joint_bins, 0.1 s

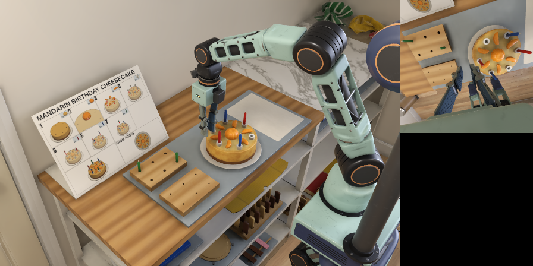R joints -43 23 -41 101 17 62 -3, 489 84 179, -1 -1 -100, -1 -100 1, 23. Torso joints 380. Base. Camera -165 855 1016, 51 -57 -65, -74 -67 1

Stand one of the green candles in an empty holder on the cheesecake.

129 138 132 117 132 131 131 42 128 128 128 128
